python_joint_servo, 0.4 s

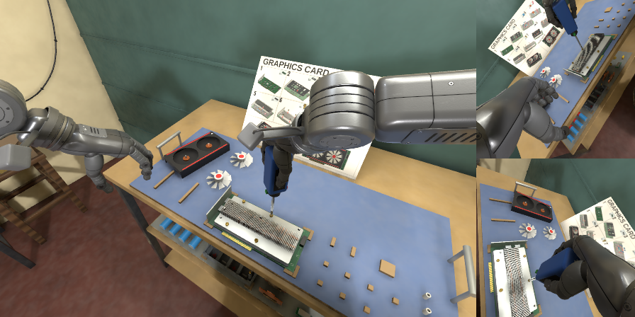R joints 126 28 -106 115 78 -61 70, 466 -10 188, -1 1 -100, 92 40 -1, 36, tips 15 21 124, 21 71 125, 4 72 125, -12 68 122, -28 67 109. L joints 117 82 -95 119 107 -65 -13, 411 291 182, 0 0 -100, -65 76 0, 58, tips 15 -10 124, 21 -83 126, 4 -83 125, -12 -84 122, -27 -85 109. Torso joints 205. Base. Camera 144 15 517, 73 12 -67, 14 -99 -2
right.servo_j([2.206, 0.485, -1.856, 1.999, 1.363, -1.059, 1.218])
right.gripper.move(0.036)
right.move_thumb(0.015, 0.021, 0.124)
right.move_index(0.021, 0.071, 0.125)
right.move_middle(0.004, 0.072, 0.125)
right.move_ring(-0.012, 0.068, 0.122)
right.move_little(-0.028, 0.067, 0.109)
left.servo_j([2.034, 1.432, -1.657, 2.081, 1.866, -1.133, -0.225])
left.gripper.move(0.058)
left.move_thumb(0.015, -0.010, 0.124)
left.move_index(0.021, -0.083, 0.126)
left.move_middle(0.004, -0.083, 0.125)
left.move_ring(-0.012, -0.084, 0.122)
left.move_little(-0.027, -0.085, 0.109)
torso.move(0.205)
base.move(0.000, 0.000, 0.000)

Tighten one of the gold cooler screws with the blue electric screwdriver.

right.servo_j([2.199, 0.486, -1.863, 2.003, 1.355, -1.056, 1.224])
right.gripper.move(0.021)
right.move_thumb(0.018, 0.057, 0.111)
right.move_index(0.020, 0.050, 0.119)
right.move_middle(0.004, 0.061, 0.121)
right.move_ring(-0.012, 0.065, 0.121)
left.move_index(0.021, -0.084, 0.126)
left.move_little(-0.027, -0.086, 0.109)
